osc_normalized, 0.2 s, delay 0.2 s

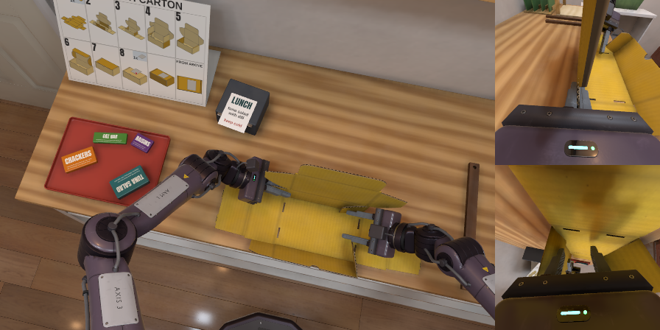R 516 -104 918, 16 77 -62, -97 0 -25, 50. L 565 75 927, 0 -90 -44, -100 0 0, 2. Base. Camera 258 108 2023, 31 7 -95, 21 -98 0

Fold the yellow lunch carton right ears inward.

[-0.074, -0.226, 0.138, 0.001, 0.044, -0.001, -0.03, -0.004, -0.002, 0.002, 0.000, 0.000, 0.000, 1.00, 0.000, 0.000, 0.000]
